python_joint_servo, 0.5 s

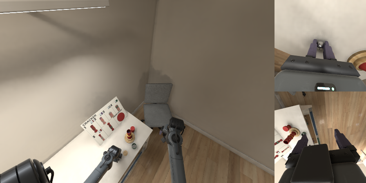R joints 31 -14 -29 71 15 -105 17, 541 21 319, 0 0 -100, 0 -100 0, 94. L joints -23 -6 11 88 2 -64 -80, 242 284 17, 0 0 -100, 91 42 0, 25. Torso joints 772. Base. Camera 224 50 1027, 55 43 -71, 62 -78 0
right.servo_j([0.536, -0.241, -0.505, 1.242, 0.268, -1.830, 0.292])
right.gripper.move(0.094)
left.servo_j([-0.397, -0.107, 0.200, 1.529, 0.034, -1.120, -1.391])
left.gripper.move(0.025)
torso.move(0.772)
base.move(0.000, 0.000, 0.000)

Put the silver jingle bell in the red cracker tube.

left.servo_j([-0.453, -0.107, 0.180, 1.710, 0.038, -1.244, -1.379])
left.gripper.move(0.022)
